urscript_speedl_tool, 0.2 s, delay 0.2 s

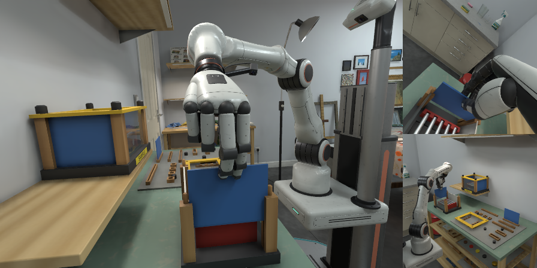R 45 131 358, -2 100 -6, 10 -6 -99, 0, tips 22 55 176, 34 75 178, 9 75 178, -14 61 80, -31 59 72. Base. Camera 342, -1 18 98, 100 5 0

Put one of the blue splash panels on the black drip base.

speedl(in_tool([0.001, -0.005, 0.023, 0.00, 0.00, 0.00]), a=5)
rq_move(255)
set_thumb([0.000, 0.000, 0.000])
set_index([0.000, 0.000, 0.000])
set_middle([0.000, 0.000, 0.000])
set_ring([0.000, 0.000, 0.000])
set_little([0.000, 0.000, 0.000])
set_base([0.000, 0.000, 0.00])
